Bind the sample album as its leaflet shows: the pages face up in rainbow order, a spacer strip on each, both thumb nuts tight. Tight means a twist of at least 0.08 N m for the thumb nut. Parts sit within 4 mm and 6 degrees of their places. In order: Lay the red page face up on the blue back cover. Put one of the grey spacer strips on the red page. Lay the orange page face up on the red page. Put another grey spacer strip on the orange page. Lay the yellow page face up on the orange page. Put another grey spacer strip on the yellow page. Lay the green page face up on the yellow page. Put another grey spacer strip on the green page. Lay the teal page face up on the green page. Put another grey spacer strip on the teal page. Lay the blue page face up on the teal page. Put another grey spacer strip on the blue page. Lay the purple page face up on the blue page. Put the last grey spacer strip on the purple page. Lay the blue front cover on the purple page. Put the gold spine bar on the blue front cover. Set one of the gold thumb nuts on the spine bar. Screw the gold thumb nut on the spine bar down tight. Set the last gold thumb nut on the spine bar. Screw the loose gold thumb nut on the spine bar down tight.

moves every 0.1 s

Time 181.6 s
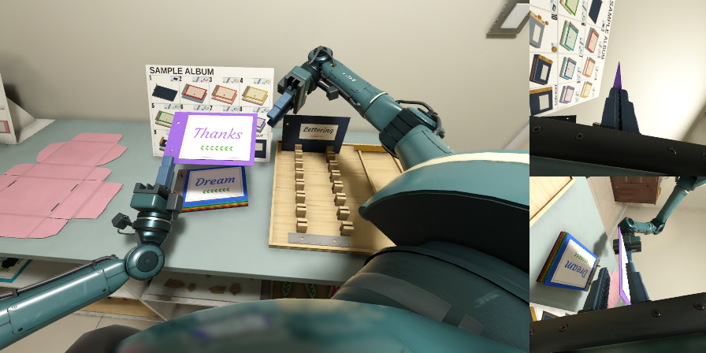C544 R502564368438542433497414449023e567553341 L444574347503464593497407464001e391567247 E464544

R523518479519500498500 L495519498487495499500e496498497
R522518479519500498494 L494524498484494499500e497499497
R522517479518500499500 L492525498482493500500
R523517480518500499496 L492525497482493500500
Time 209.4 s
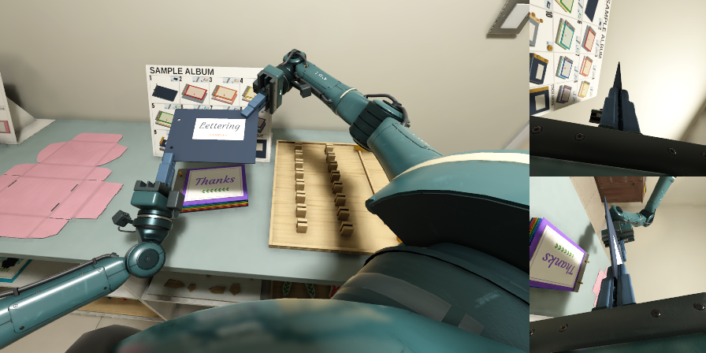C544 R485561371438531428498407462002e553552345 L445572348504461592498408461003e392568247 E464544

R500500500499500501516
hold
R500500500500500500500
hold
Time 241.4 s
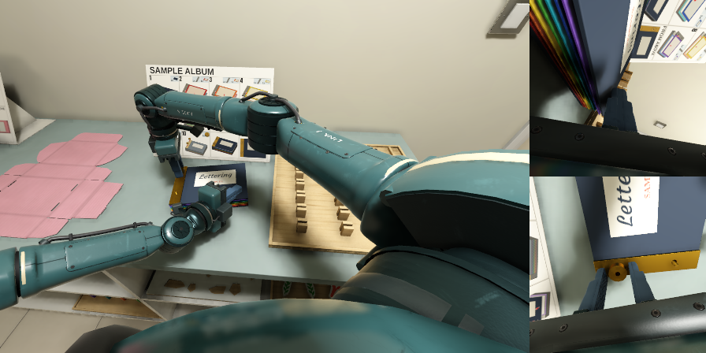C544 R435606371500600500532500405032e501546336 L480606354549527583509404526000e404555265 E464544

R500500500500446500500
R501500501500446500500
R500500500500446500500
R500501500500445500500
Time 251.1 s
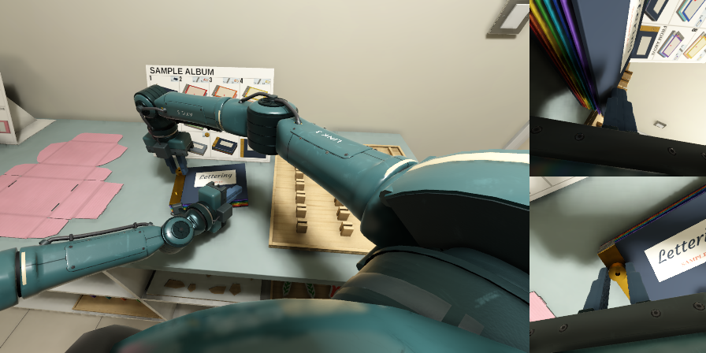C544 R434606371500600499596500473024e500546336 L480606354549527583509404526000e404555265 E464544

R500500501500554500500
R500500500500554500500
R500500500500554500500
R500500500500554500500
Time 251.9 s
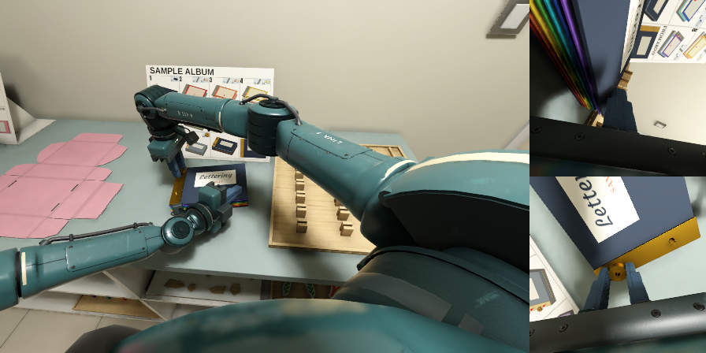C544 R435606370500600500474500404024e501547336 L480606354549527583509404526000e404556265 E464544

R500500500500555500500
R500500500500555500500
R500500500500554500500
R500499500500554500500
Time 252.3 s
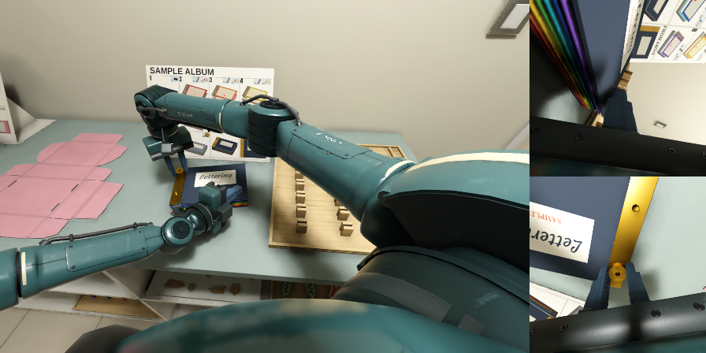C544 R434606370499600500413500451024e501547336 L480606354549527583509404526000e404556265 E464544

R499499500500554500500
R499499500500554500500
R499499500500554500500
R500499500500554500500
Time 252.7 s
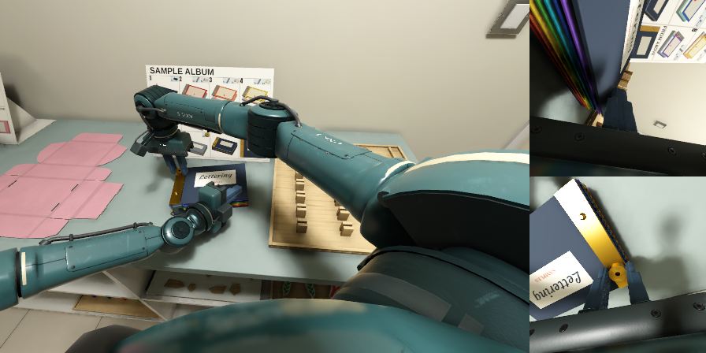C544 R433606370500600500404500527024e500548336 L480606354549527583509404526000e404555265 E464544

R500500500500554500500
R500500500500554500500
R500499500500554500500
R500499500500554500500
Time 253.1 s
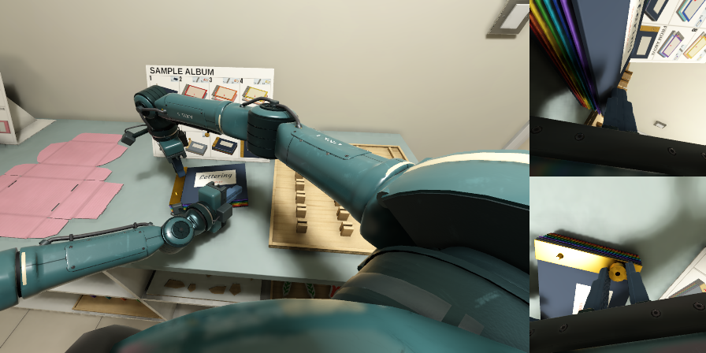C544 R433606370500600501451500587024e500548336 L480606354549527583509404526000e404556265 E464544

R500499500500554500500
R500499500500551500500
R500499500500533500500
hold
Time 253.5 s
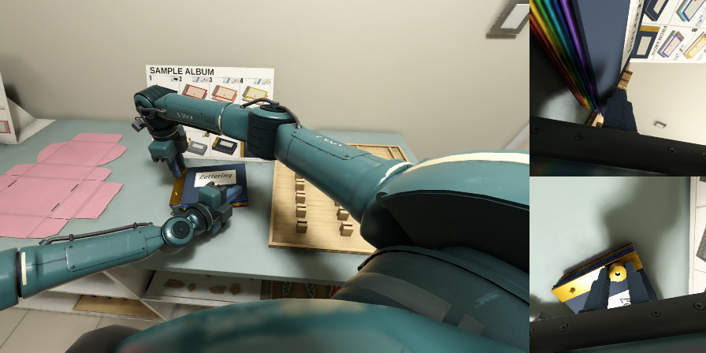C544 R433606371500600500515500599024e500549335 L480606354549527583509404526000e404555265 E464544

R500499500500502500500
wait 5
R499498500
hold
hold
hold
R499498500500500500514
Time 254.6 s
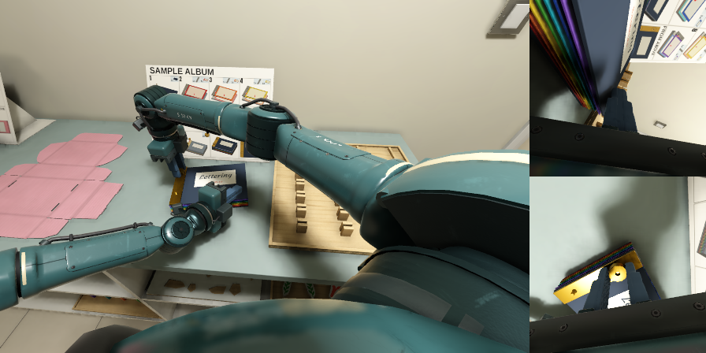C544 R433606371501600500517500599024e500549335 L480606354549527583509404526000e404555265 E464544

R499498500500500500508
R500499500
hold
R501501500500496500500
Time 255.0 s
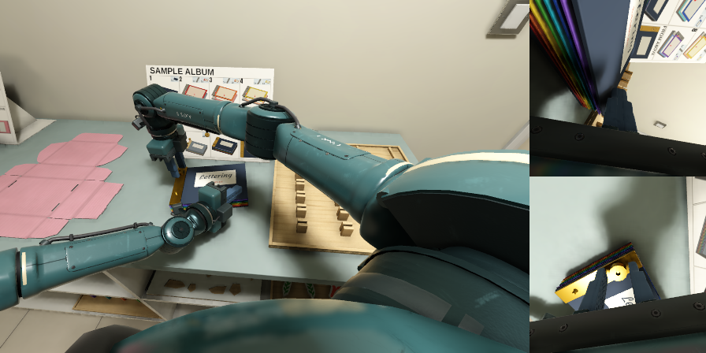C544 R433605371501600500517500599032e500548335 L480606354549527583509404526000e404556265 E464544

R501501500500478500500
R500501500500458500500
R500501501500448500500
R500500501500447500500
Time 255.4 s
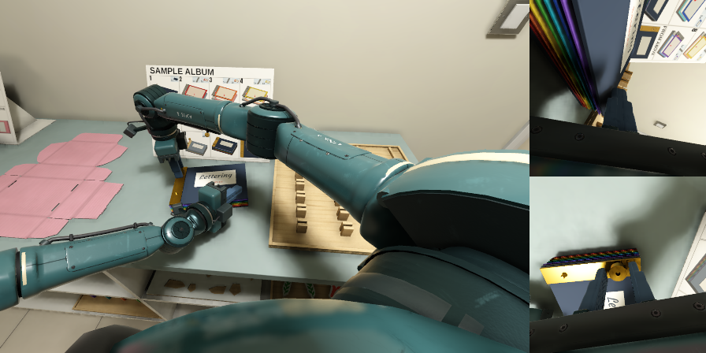C544 R433606371500600500467500594032e500548335 L480606354549527583509404526000e404556265 E464544

R500500500500446500500
R500500500500446500500
R500500501500446500500
R500500501500446500500
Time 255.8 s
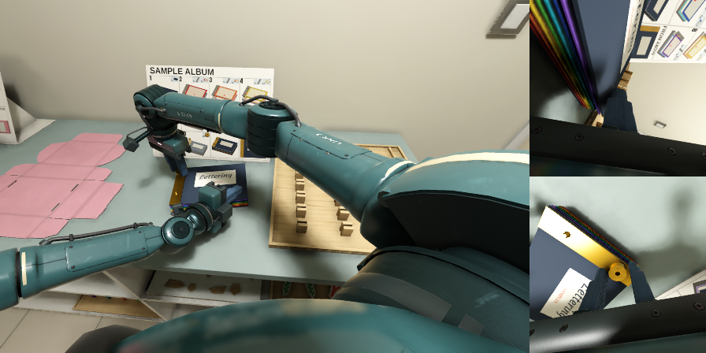C544 R433606370500600501410500544032e500547336 L480606354549527583509404526000e404556265 E464544

R500500500500446500500
R500500500500446500500
R500500500500446500500
R500500500500446500500
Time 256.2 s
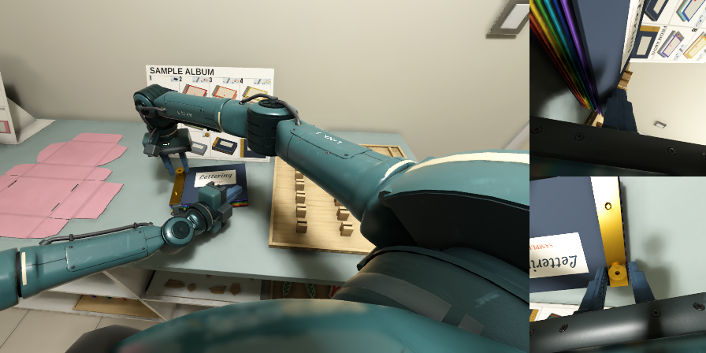C544 R434606370500600500405500468032e500547336 L480606354549527583509404526000e404556265 E464544

R500500500500446500500
R500500501500446500500
R500500501500446500500
R500500500500446500500
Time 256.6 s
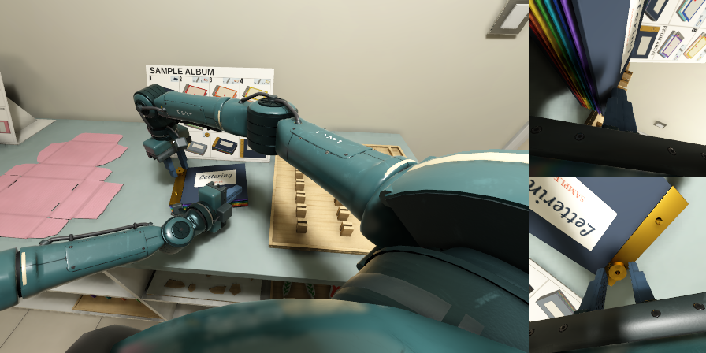C544 R434606370500600500456500410032e500546336 L480606354549527583509404526000e404556265 E464544

R500500500500446500500
R500500500500446500500
R500500500500446500500
R500500500500445500500
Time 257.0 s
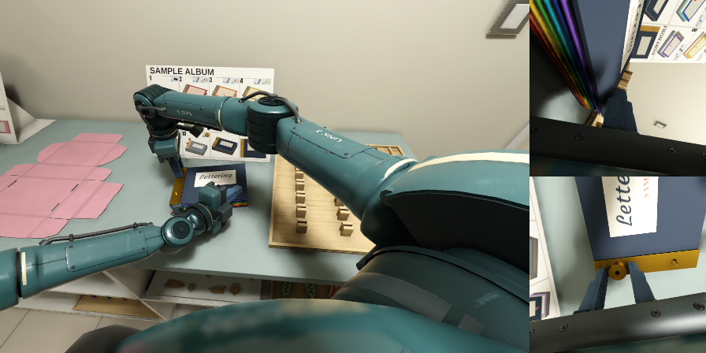C544 R435606371500600500532500405032e501545336 L480606354549527583509404526000e404556265 E464544

R500500501500445500500
R500500501500446500500
R500501500500446500500
R500501500500446500500
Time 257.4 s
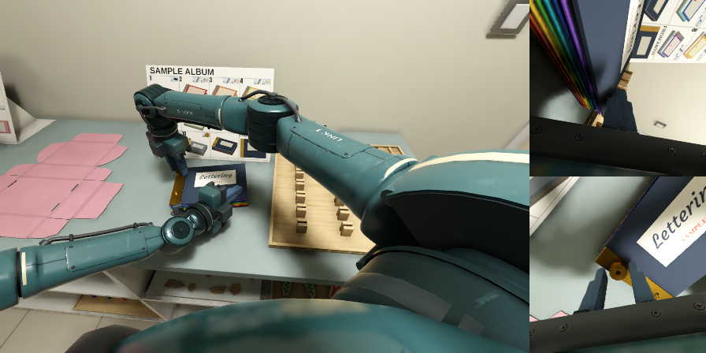C544 R434606371500600500590500456032e501545336 L480606354549527583509404526000e404556265 E464544

R500500500500446499500
R500500500500446499500
R500500499500446500500
R500500500500450500500
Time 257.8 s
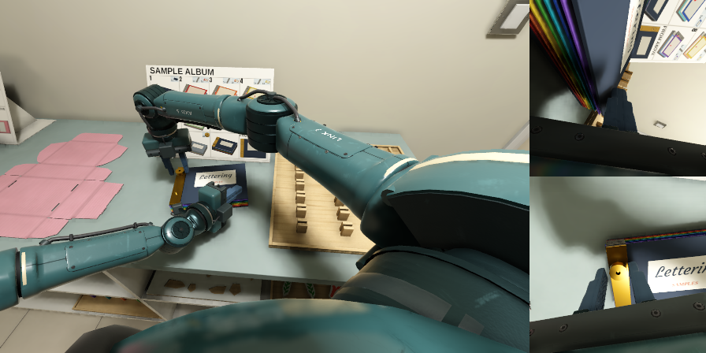C544 R434606372500600500595500533032e501545336 L480606354549527583509404526000e404556265 E464544

R500500500500468500500
hold
R500501500500498500500
hold
hold
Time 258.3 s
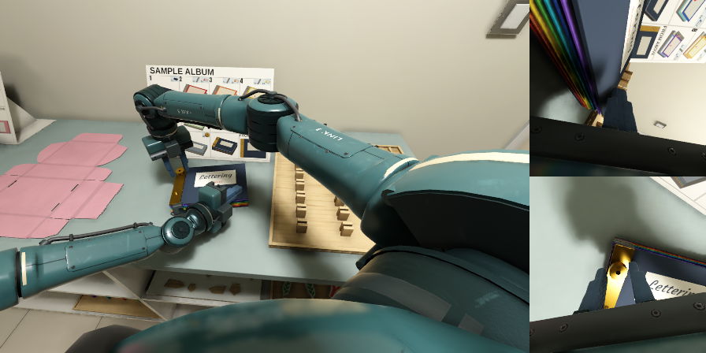C544 R434606371500600500581500558032e501545336 L480606354549527583509404526000e404556265 E464544

hold
hold
hold
R500501500
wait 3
R500500501500500500482
hold
hold
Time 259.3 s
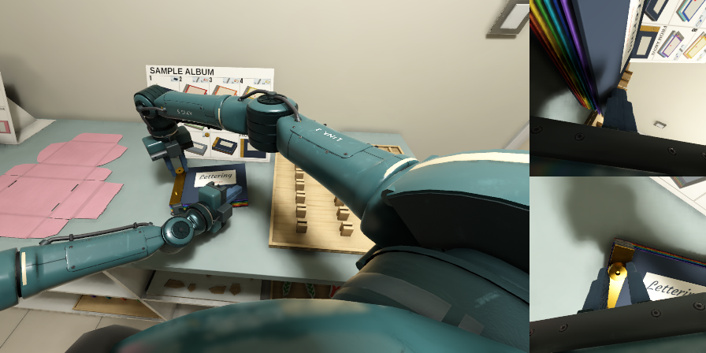C544 R434606372500600500582500558024e501545336 L480606354549527583509404526000e404556265 E464544

hold
R500500500499511500500
R500500500499532500500
R500500500500548500500
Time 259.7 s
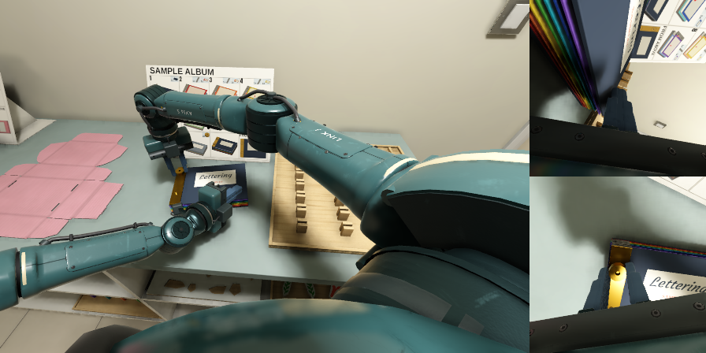C544 R434606372500600500592500540024e500545336 L480606354549527583509404526000e404556265 E464544

R499500500500554500500
R499500500500554500500
R499500500500554500500e500505499
R499500500500554500500
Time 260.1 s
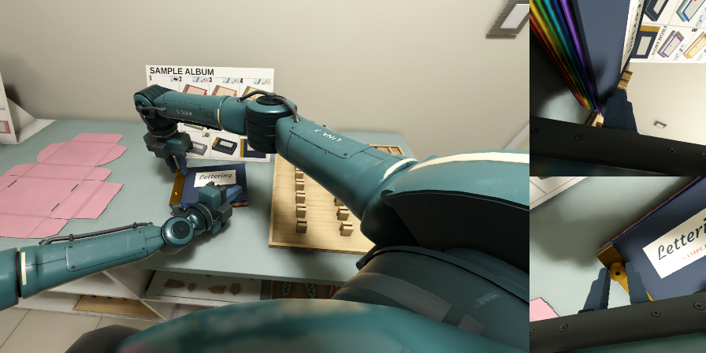C544 R434606371500600499593499464024e500545336 L480606354549527583509404526000e404555265 E464544

R499500500500554500500
R499500500500554500500
R499500500500554500500
R499500501500554500500
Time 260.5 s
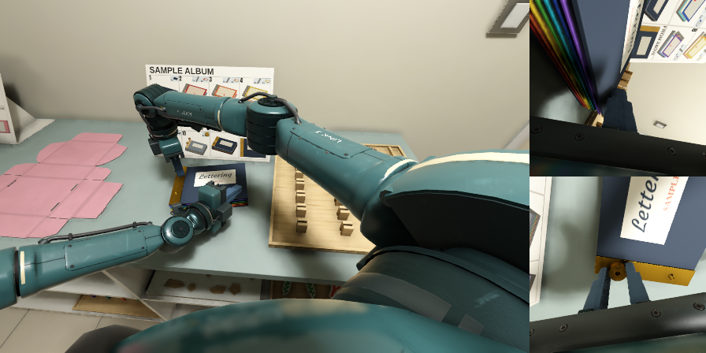C544 R435605371500600499541499409024e500546336 L480606354549527583509404526000e404555265 E464544

R499500501500554500500
R499500501500554500500
R499500500500554500500
R499500500500554500500
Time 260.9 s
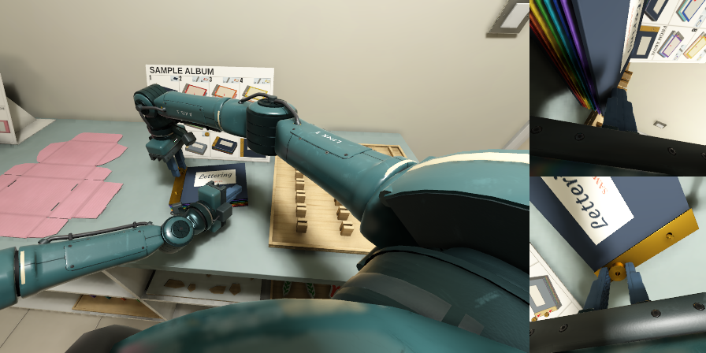C544 R435605370500600500464500407024e500546336 L480606354549527583509404526000e404555265 E464544

R499500500500554500500
R499500500500554500500
R499500500500554500500
R499500500500554500500
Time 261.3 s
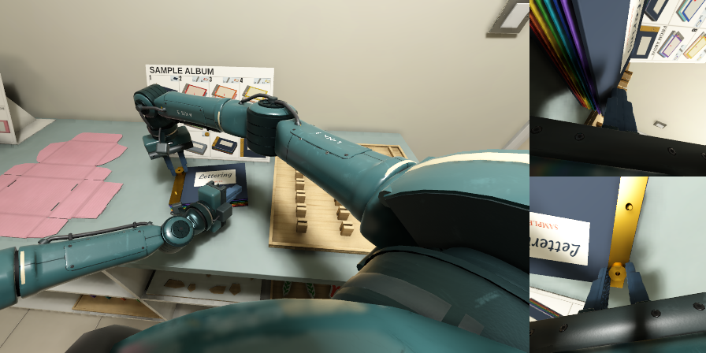C544 R434606370500600500409500459024e500547336 L480606354549527583509404526000e404555265 E464544

R499500500500554500500
R499500500500554500500
R499500500500553500500
R499500500500554500500
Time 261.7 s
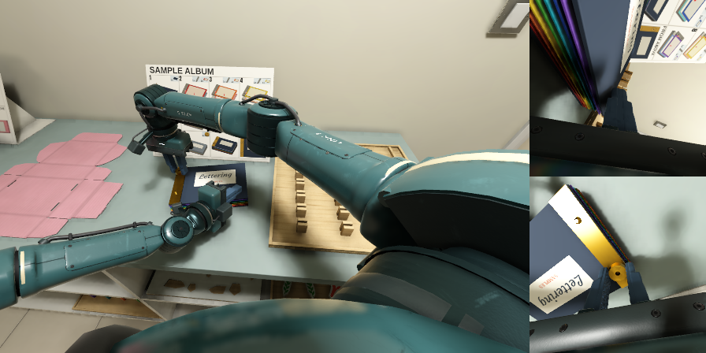C544 R433606370500600500406500535024e500547336 L480606354549527583509404526000e404555265 E464544

R500500500500554500500
R500500501500554500500
R500500501500554500500
R499500501500554500500
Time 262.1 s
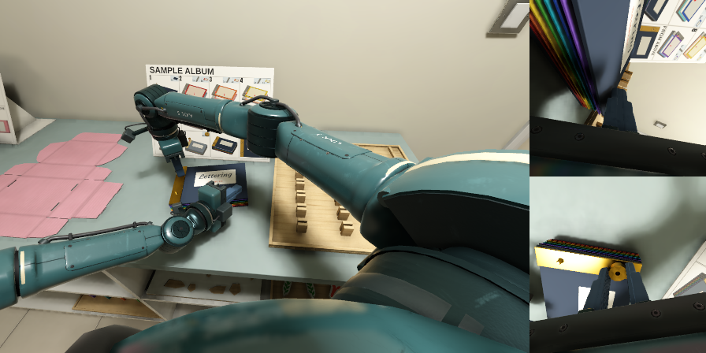C544 R433606371500600500459500591024e500548336 L480606354549527583509404526000e404555265 E464544

R499500500500554500500
R499500500500542500500
R499500500500522500500
hold
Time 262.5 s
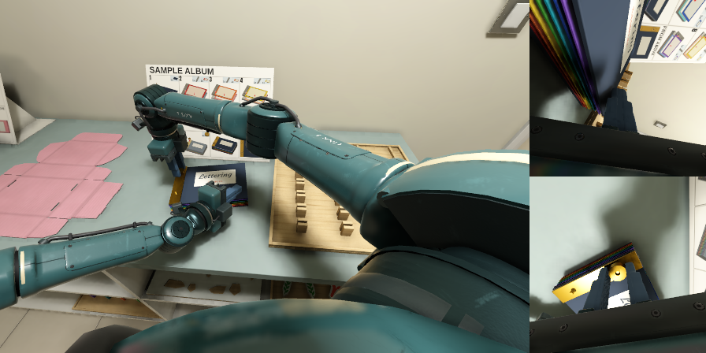C544 R433606371500600500515500599024e500548335 L480606354549527583509404526000e404555265 E464544

hold
hold
R499500500500499500514
R499500500500499500508
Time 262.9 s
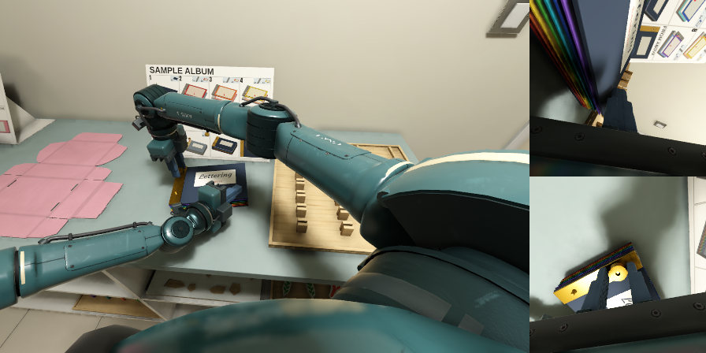C544 R433606371500600500516500599027e500548335 L480606354549527583509404526000e404555265 E464544

hold
hold
R500500500500488500500
R500500500500467500500
